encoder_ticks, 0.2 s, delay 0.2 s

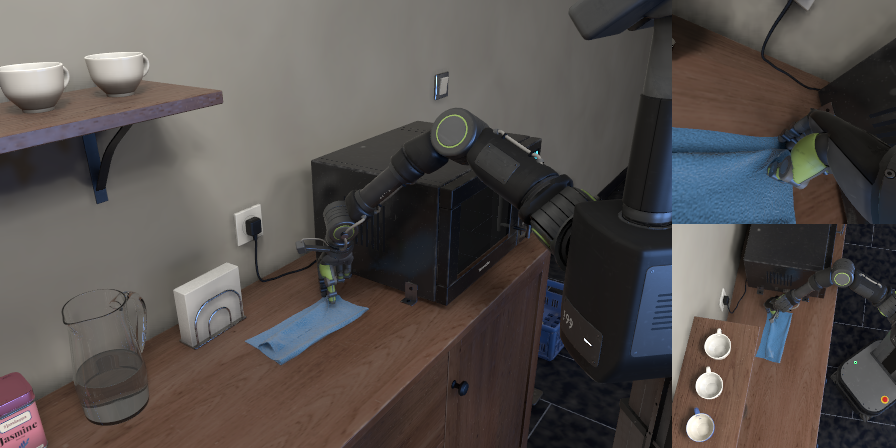R joints 140 51 -12 82 109 41 -92, 433 -508 24, -2 24 -97, 12 -96 -24, 36, tips 17 24 114, 25 76 114, 7 76 114, -12 46 64, -26 44 58. Torso joints 801. Camera 514 641 690, -8 -92 -39, -99 10 -3
3640,2634,1912,2979,3293,2512,1003,36,17,24,114,25,76,114,7,76,114,-12,46,64,-26,44,58,801

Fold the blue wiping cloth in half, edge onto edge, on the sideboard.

3604,2517,1861,3040,3215,2442,1186,36,17,24,114,25,76,114,6,76,114,-12,46,64,-26,43,58,801
